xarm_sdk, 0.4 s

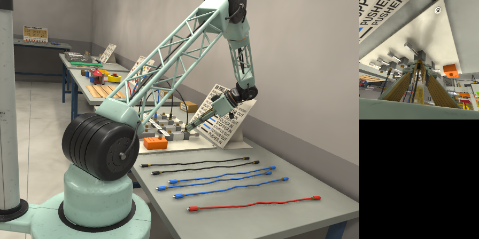R 780 -255 88, 15 69 -71, -98 22 0, 13. Base. Camera -617 -176 534, 96 -1 -29, 3 -99 13
arm.set_servo_cartesian([780.4, -255.5, 87.6, -179.9, 45.1, -102.5])
arm.set_gripper_position(64)
base.move(0.0, 0.0, 0.0)

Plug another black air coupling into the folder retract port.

arm.set_servo_cartesian([780.4, -255.4, 87.5, -180.0, 45.2, -102.5])
arm.set_gripper_position(118)
